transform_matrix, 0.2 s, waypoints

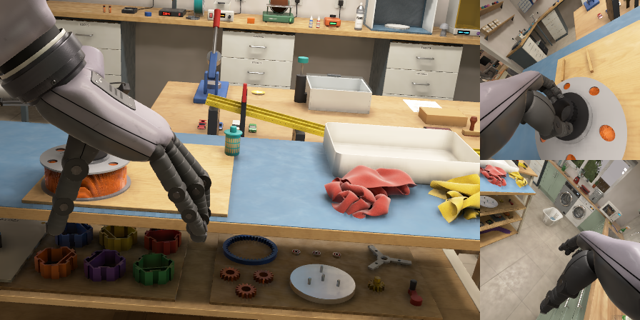R 487 -386 321, 0 0 -100, 100 0 0, 96, tips 15 -12 123, 26 105 124, 5 106 125, -16 106 122, -40 102 103. L 442 440 103, 0 0 -100, 18 -98 0, 47, tips 15 -15 124, 23 -77 125, 5 -77 125, -12 -41 57, -27 -38 53. Base. Camera 462 -867 557, 24 91 -35, 97 -23 6
right matrix: 0.000 1.000 -0.001 0.487 1.000 0.000 0.000 -0.386 0.000 -0.001 -1.000 0.321; gripper: 0.096; thumb: 0.015 -0.012 0.123; index: 0.026 0.105 0.124; middle: 0.005 0.106 0.125; ring: -0.016 0.106 0.122; little: -0.040 0.102 0.103
left matrix: 0.984 0.179 -0.005 0.442 0.179 -0.984 0.001 0.440 -0.004 -0.002 -1.000 0.103; gripper: 0.047; thumb: 0.015 -0.015 0.124; index: 0.023 -0.077 0.125; middle: 0.005 -0.077 0.125; ring: -0.012 -0.041 0.057; little: -0.027 -0.038 0.053
base: 0.000 0.000 0.000

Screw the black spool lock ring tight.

right matrix: 0.000 1.000 0.000 0.487 1.000 0.000 0.000 -0.386 0.000 0.000 -1.000 0.321
left matrix: 0.957 -0.289 -0.002 0.441 -0.289 -0.957 -0.001 0.442 -0.002 0.002 -1.000 0.103; gripper: 0.032; thumb: 0.018 -0.051 0.114; index: 0.021 -0.058 0.121; middle: 0.005 -0.058 0.119; ring: -0.011 -0.041 0.056; little: -0.027 -0.039 0.052
